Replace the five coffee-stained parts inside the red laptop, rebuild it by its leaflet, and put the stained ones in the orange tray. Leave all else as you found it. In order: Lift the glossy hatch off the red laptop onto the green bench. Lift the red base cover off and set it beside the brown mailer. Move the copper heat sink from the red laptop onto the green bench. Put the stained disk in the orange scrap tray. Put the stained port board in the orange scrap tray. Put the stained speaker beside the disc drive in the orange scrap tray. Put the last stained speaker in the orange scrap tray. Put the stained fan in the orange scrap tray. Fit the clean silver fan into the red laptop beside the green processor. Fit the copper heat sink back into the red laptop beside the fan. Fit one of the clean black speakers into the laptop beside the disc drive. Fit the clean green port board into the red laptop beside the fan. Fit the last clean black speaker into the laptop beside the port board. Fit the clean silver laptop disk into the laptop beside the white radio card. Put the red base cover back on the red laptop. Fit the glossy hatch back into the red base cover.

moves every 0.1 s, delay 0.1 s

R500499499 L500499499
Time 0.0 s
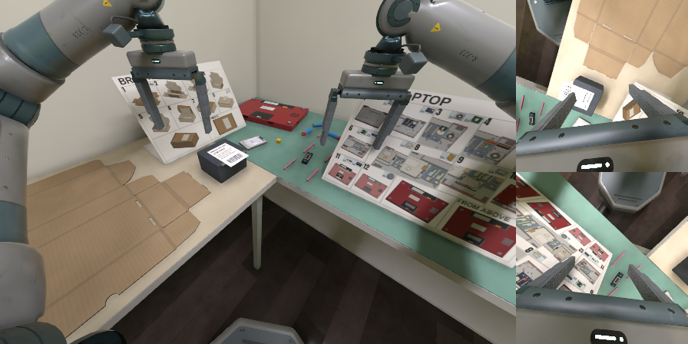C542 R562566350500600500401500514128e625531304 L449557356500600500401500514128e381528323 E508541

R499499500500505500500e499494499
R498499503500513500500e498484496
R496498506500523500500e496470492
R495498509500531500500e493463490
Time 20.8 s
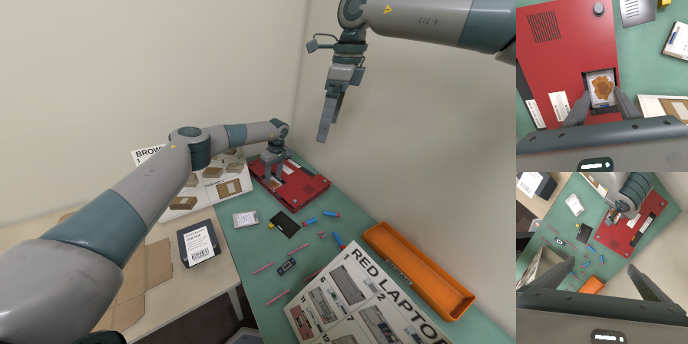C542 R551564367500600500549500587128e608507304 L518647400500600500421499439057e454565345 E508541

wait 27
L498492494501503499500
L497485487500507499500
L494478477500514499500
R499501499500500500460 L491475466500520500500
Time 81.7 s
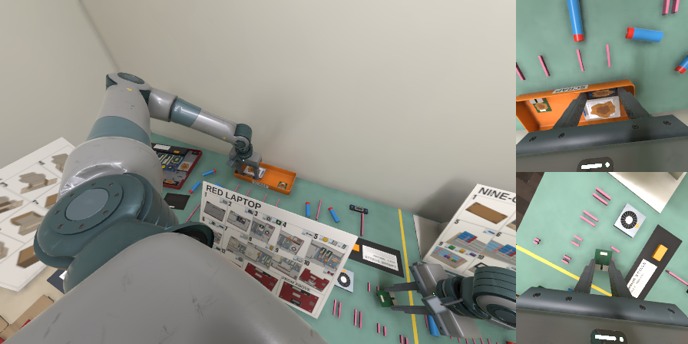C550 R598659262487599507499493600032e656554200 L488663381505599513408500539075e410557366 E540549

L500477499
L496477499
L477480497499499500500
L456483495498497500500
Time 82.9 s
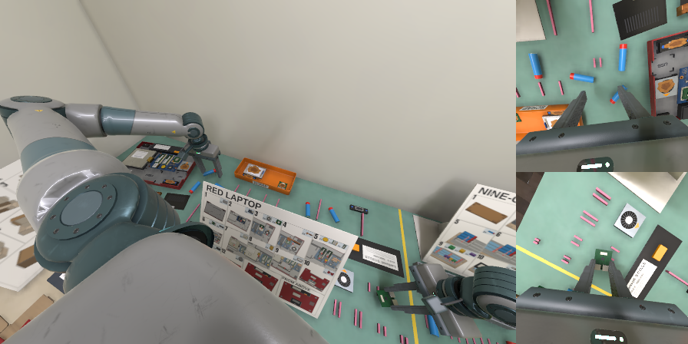C550 R598659262487599507499493600032e657554200 L443653376503600506405501530076e372558335 E540549

L431500491497496502500
L431500491498496502500e474505451
L431500492498496501500e478506453
L432503492498496502500e482505458
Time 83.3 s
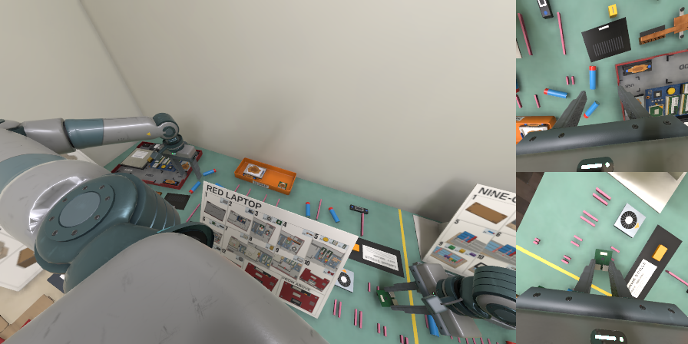C550 R598659262487599507499493600032e657554200 L420653374502600503403501526076e361561317 E540549

L437508492497496502500e486503465
L445513493498496502500
L464511495
L482506497
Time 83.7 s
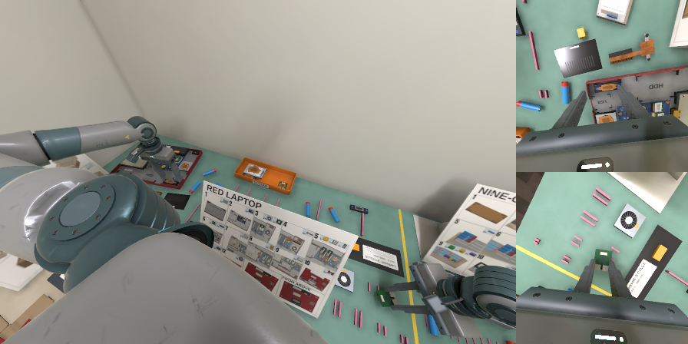C550 R599659262487599507499493600032e657554200 L399656372501600500402501521076e356562303 E540549

hold
hold
hold
L501501499
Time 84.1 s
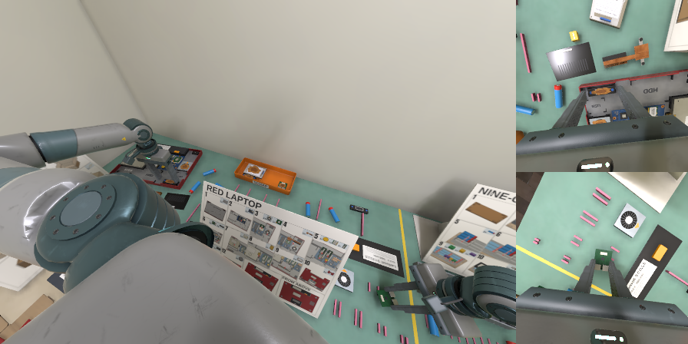C550 R599659262487599507499493600032e657554200 L396657371500600500402500521076e355562302 E540549

L501505500
L501509500
L501512499
L501510499500500500500
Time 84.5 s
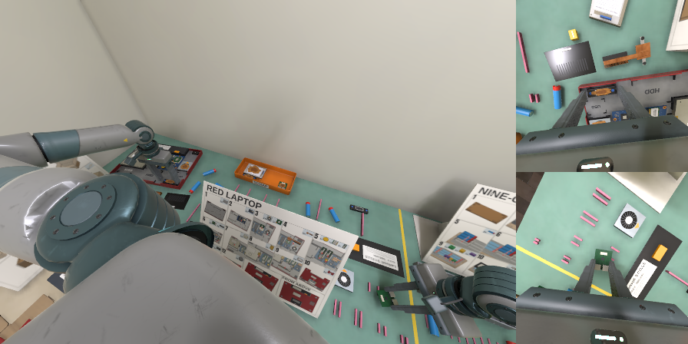C550 R599659262487599507499493600032e657554200 L397660371500600500402500521076e356562303 E540549

hold
L500501499
hold
L500499499500500500460
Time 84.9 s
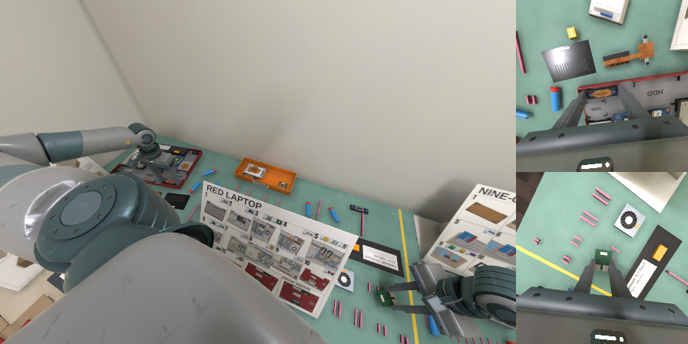C550 R599659262487599507499493600032e657554200 L397662371500600500402500521076e356562304 E540549

L500499499500500500460
L500499499500500500460
L500499499500500500490
L500498499500500500490
L500495499500500500490
L500491499
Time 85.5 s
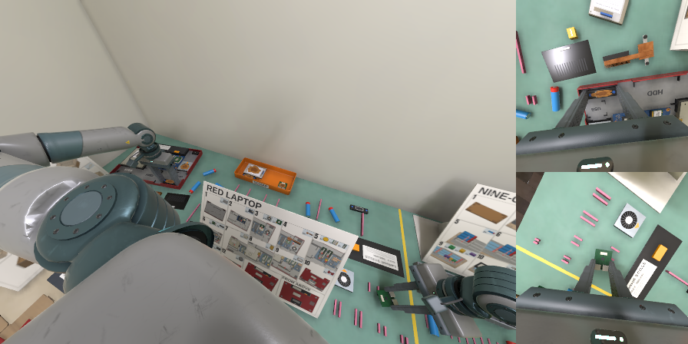C550 R599659262487599507499493600032e657554200 L397662371500600500402500521069e356562304 E540549

L500484498e498501494
L500481498e498500494
L500484499e499502496
L500491499e500500500
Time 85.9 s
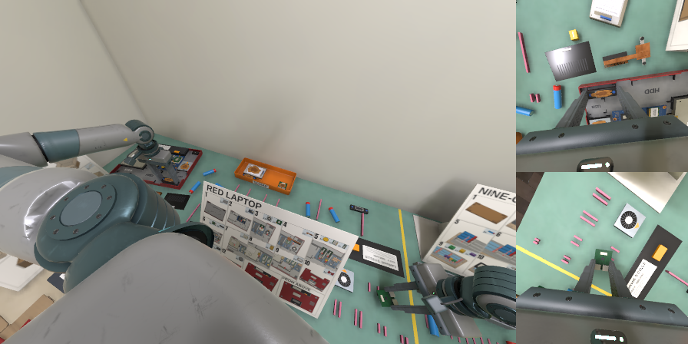C550 R599659262487599507499493600032e657554200 L397658371500600500402500521069e356562302 E540549

hold
hold
hold
hold
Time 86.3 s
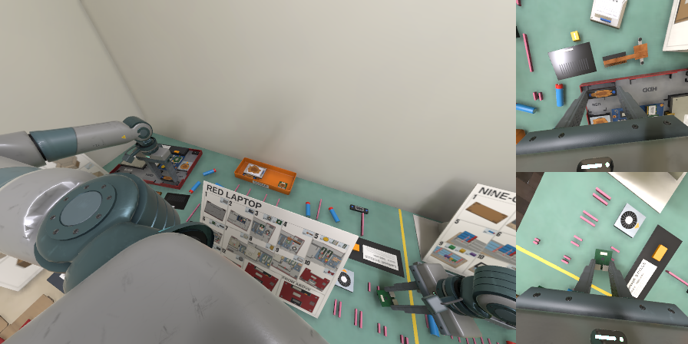C550 R599659262487599507499493600032e657554200 L397656371500600500402500521069e355562302 E540549

L521490498500501500500
L542483498500502500500
L560483498500503500500e512498532
L566488498500504500500e516500539
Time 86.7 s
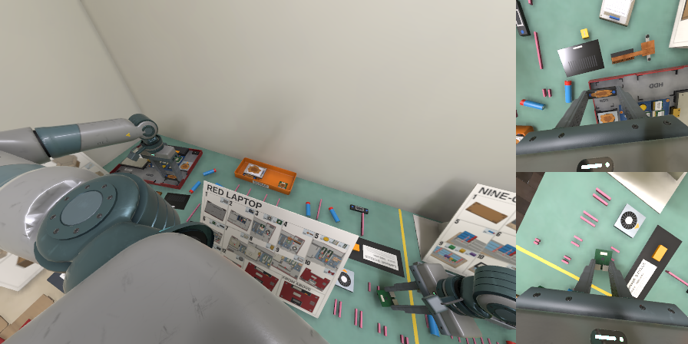C550 R599659262487599507499493600032e657554200 L405652372500600500402500522069e357561305 E540549

L569494498
L569497498500503500500
L569499498500503499500
L569499498500504499500
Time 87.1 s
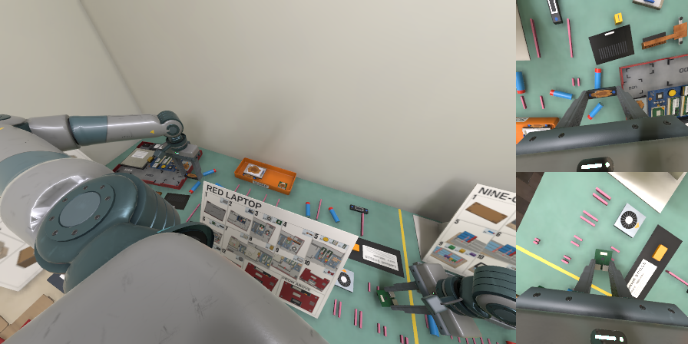C550 R599659262487599507499493600032e657554200 L429651371499600500403499526069e363560320 E540549

L570498498500504499500
L570498498
L570498498500503499500
L569499497500503499500
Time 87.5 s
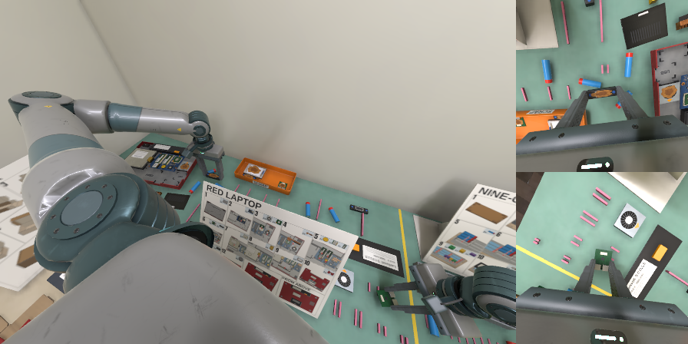C550 R598659262487599507499493600032e657554200 L453651371499600500404499530069e376557339 E540549

Re501500500 L570499497500504499500e559490551
L570499498e564491549
L569498499500503500500e567490544
L569499498500503500500e567493539
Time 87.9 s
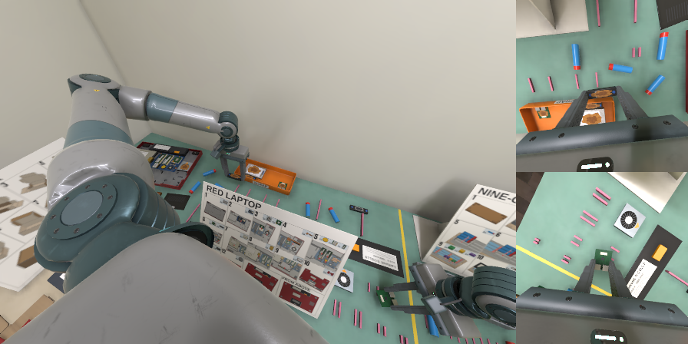C550 R598659262487599507499493600032e657554200 L477651371499600500406500533069e395554357 E540549

L569499498500504499500e570495534
L568501498500504499500e570498529
L564506498e566501523
L556510498501503499500e560505518
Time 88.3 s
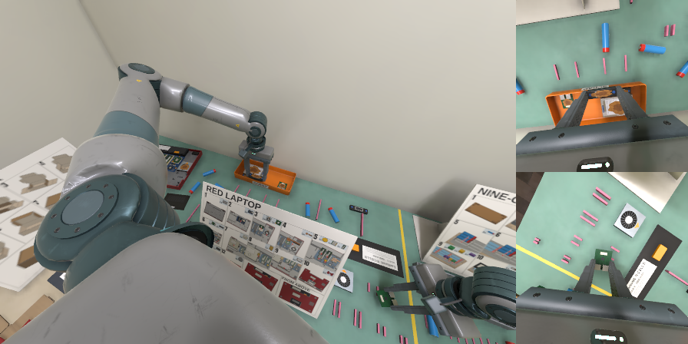C550 R598660262487599507499493600032e656555200 L500652371499600499407499537069e419553370 E540549

L537508498501502499500e540504510
L518504499
L504501499
hold
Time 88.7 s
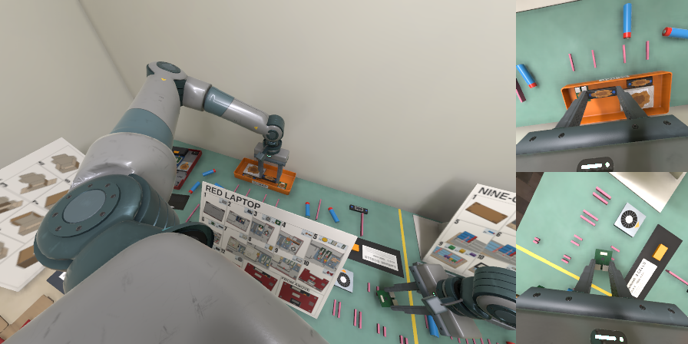C550 R598659262487599507499493600032e656554199 L512654371500600500408500539069e434553374 E540549

hold
hold
L500506499
L500513499
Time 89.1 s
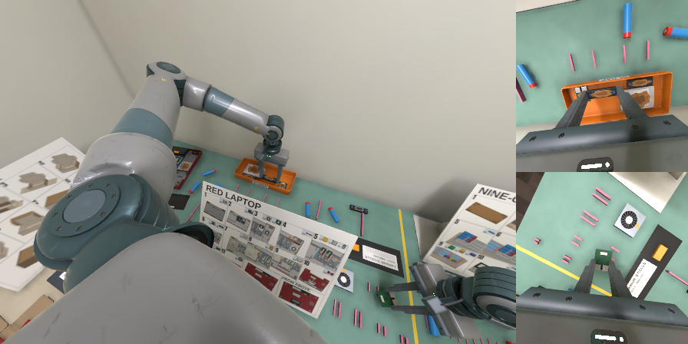C550 R598659262487599507499493600032e656554199 L512654371500600500408500539069e434553374 E540549

L499519499
L499520500
L499517500
L500513500500500500514
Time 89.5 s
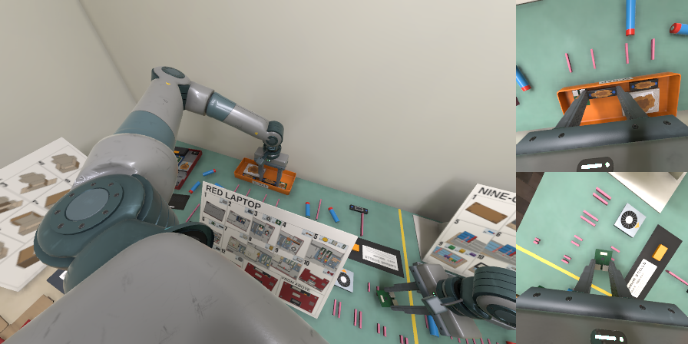C550 R598659262487599507499493600032e656554199 L512661371500600500408500539069e435556375 E540549

L499507499500500500506
L499503499
hold
hold
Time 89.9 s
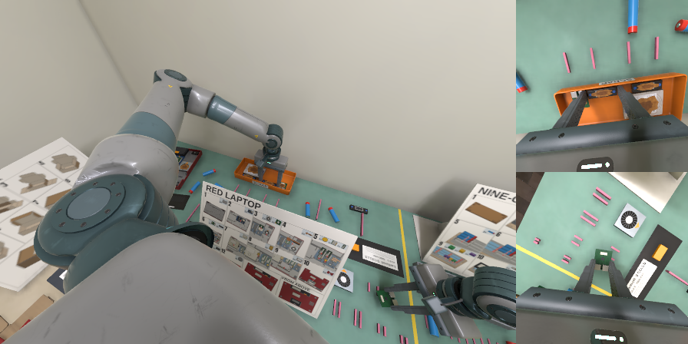C550 R598659262487599507499493600032e656554200 L513663371500600500408500539075e436558375 E540549

hold
L499493499
L499485499
L499477500
L497475500500499500500
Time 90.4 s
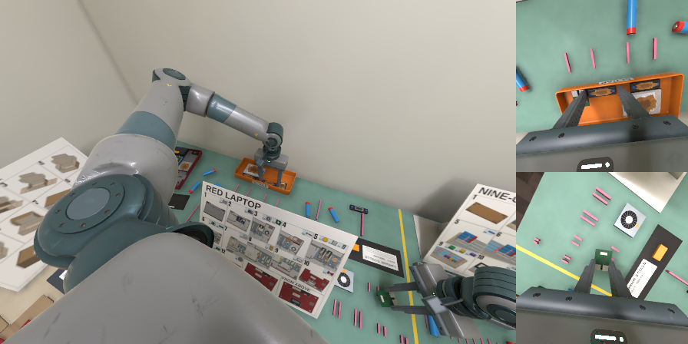C550 R598659262487599507499493600032e656554199 L512661371500600500408500539075e436557374 E540549

L487479502500493500500
L473484506500486500500e472492494
L455490510500478500500e456495488
L442493514500473500496e445498483
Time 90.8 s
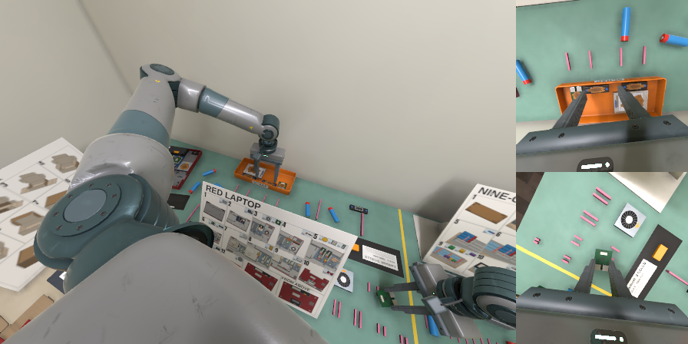C550 R598659262487599507499493600032e656555200 L507654372500600500404500530075e430554373 E540549

L434496515500470500500e439502477
L432498516500469500500e439502474
L431499516500468500500
L432499516500468500500
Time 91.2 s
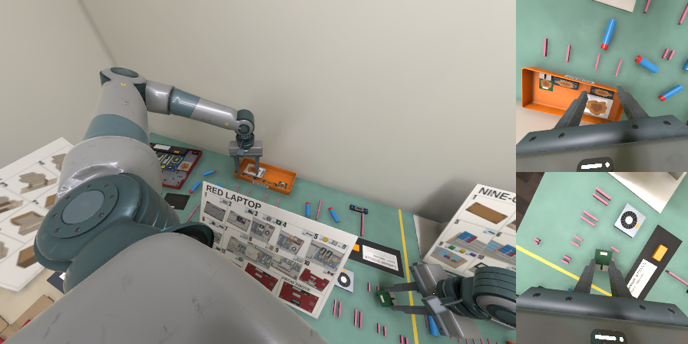C550 R598659262487599507499493600032e656554199 L485653378501600500400501494071e409554365 E540549

L432499516500468501500
L432499516500468501500
L432499516500468501500
L432499516500468500500
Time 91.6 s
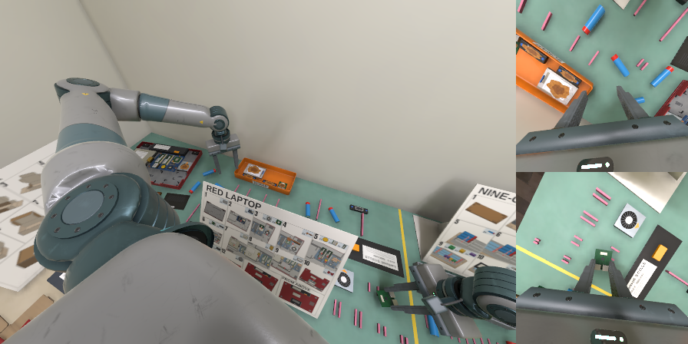C550 R598659262487599507499493600032e657554200 L461653384500600500410500456071e390555353 E540549

L432499516500468500500
L432499515500468501500
L432499516500468501500
L432500516500469501500e477505470
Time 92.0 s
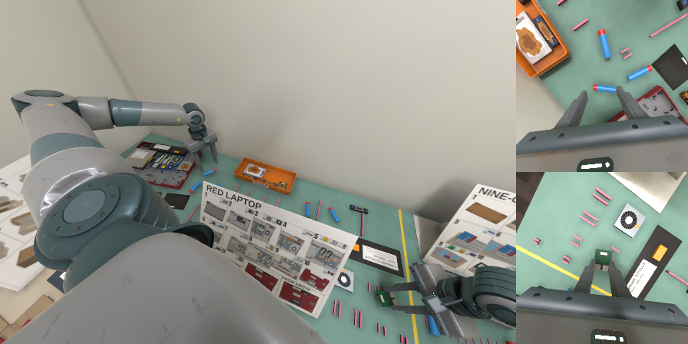C550 R598659262487599507499493600032e657554200 L438653390501600500433500426071e377557340 E540549

L432502516501469501500e480507473
L435505515501469501500e483507476
L446509512501473501500
L460512508500480501500
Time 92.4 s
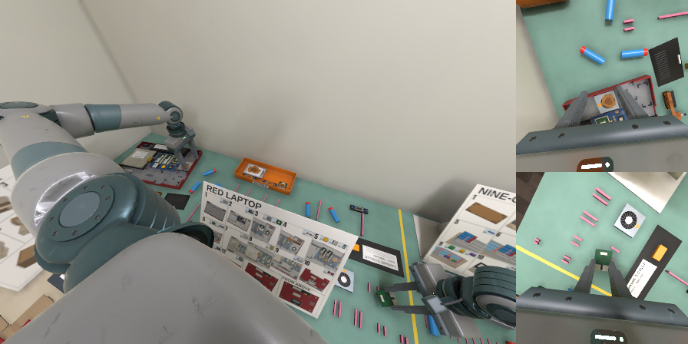C550 R598659262487599507499493600032e657554200 L415654395500600500465500406071e369559330 E540549

L477509504500488501500
hold
L498500500501498500500
hold
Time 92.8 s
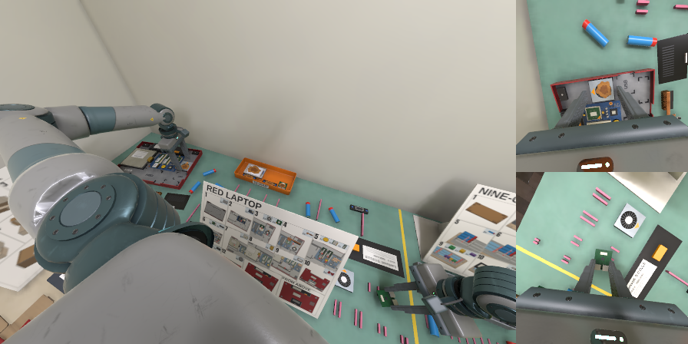C550 R599659262487599507499493600032e657554200 L407657397500600499479499402071e368559328 E540549

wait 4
L501498499
hold
hold
L501508498
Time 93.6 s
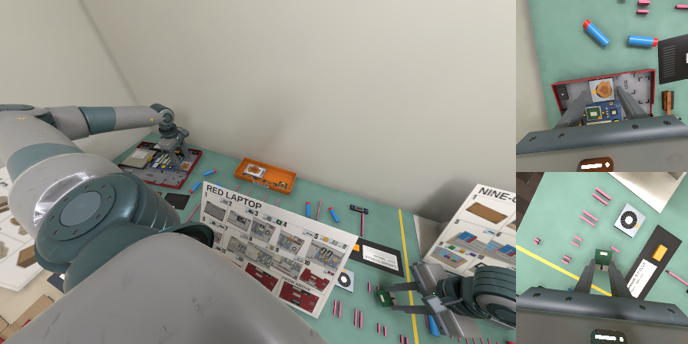C550 R599659262487599507499493600032e657554200 L407657397500600500479500402071e368559328 E540549

L500516498500501500500
L500516498
hold
hold
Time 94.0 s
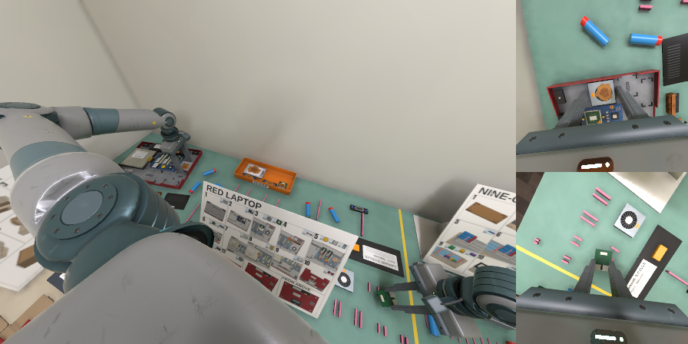C550 R599659262487599507499493600032e657554200 L407662397500600500479500402071e369559330 E540549

hold
L500499499500500500460
L500499499500500500460
L500499499500500500460
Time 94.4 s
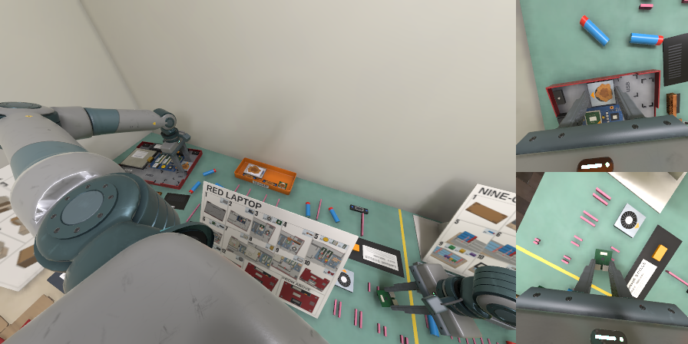C550 R599659262487599507499493600032e657554200 L407662397500600500479500402059e369559330 E540549

L500499499500500500490
L500498499500500500490
L500495499500500500490
L500491499
L500484499
L500480498
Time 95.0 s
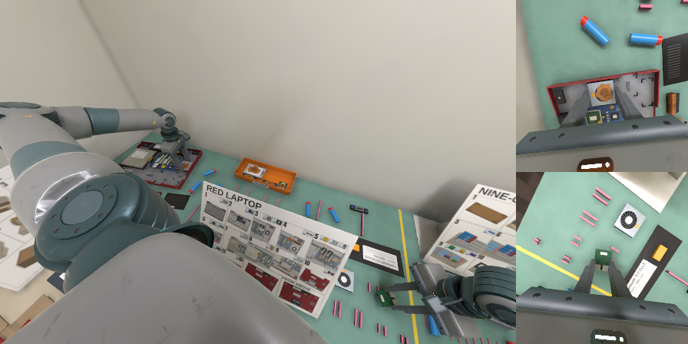C550 R599659262487599507499493600032e657554200 L407661397500600500479500402059e369559329 E540549

L500484498
hold
hold
hold
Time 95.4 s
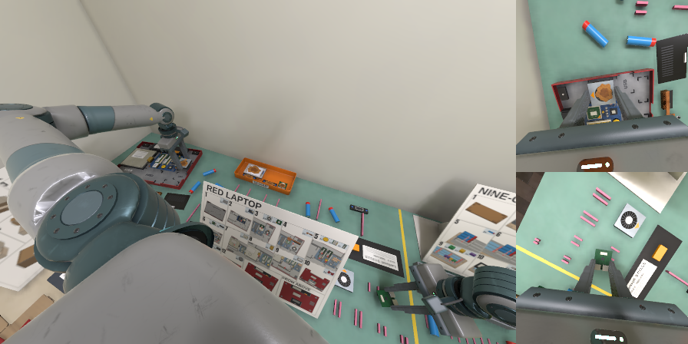C550 R599659262487599507499493600032e657554200 L407656397500600500479500402059e368559328 E540549

L500498499
hold
hold
hold
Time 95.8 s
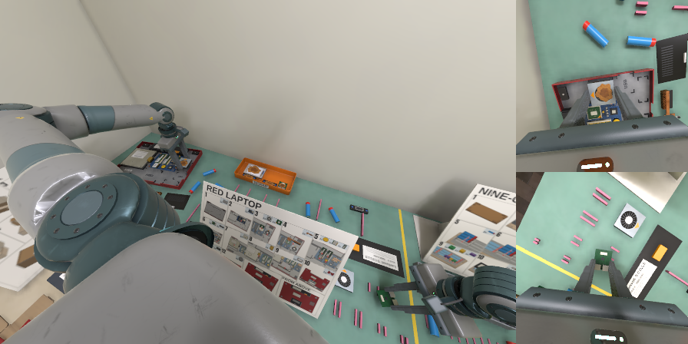C550 R599659262487599507499493600032e657554200 L407656397500600500479500402059e368559328 E540549

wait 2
L511491497501506500500
L525484495501513500500
L544482492501522500500
L559486490500527500500
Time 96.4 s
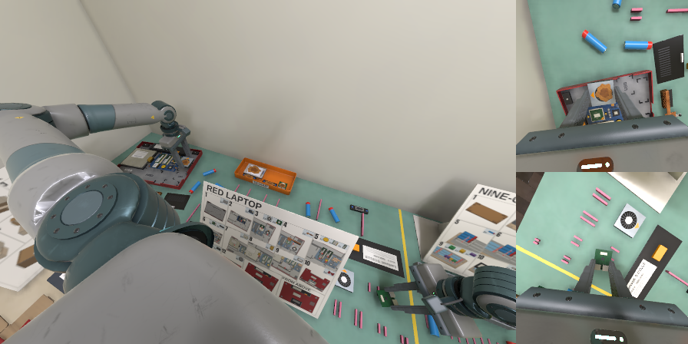C550 R599659262487599507499493600032e657554200 L412653396500600501470501405059e368558328 E540549

L568491490500530500500
L571495489500531500500
L572497489501532499500
L572499489501532499500
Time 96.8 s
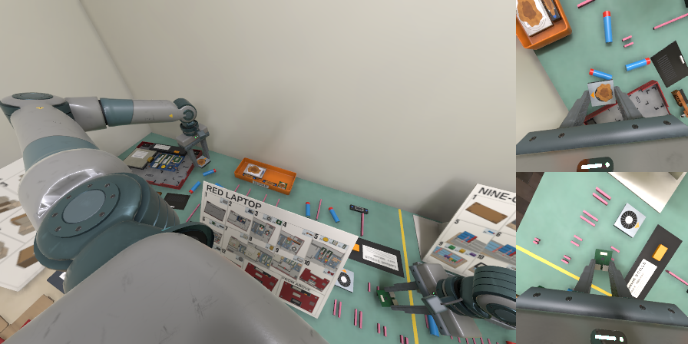C550 R598659262487599507499493600032e657554200 L435651394500600501438501421059e374557337 E540549

L572499488501532499500
Re501500501 L572499488501532500500e544494540
L572498489501532500500e548493541
L572498489501532500500e553493541
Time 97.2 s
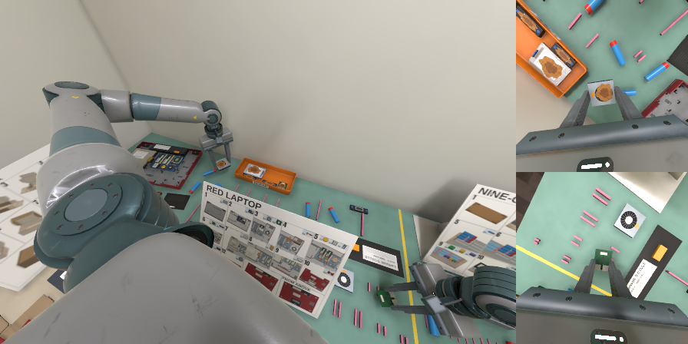C550 R598660262487599507499493600032e657555200 L460651390500600502413501451059e386556350 E540549

L572498489501532500500e556494536
L572498488501531500500e559494535
L572498489501531500500e563494533
L571499489501532500500e564496529
